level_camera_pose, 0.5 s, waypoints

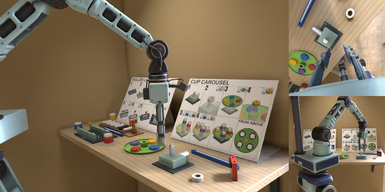R 38 255 812, -1 100 0, -7 0 -100, 48. Base. Camera 1171, -1 14 99, 100 7 0
R510564453499600500493500400048 B500500500

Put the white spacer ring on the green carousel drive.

R534579431500600500493500400048
